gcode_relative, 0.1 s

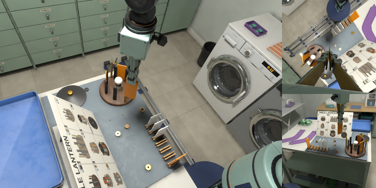R 448 -602 1125, -1 2 -100, 71 71 1, 2. Camera 712 -229 1686, -38 -43 -82, -87 48 15

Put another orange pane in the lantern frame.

G91 G1 X7.7 Y-25.1 Z1.6 A0.0 B0.0 C-4.1 S0.0
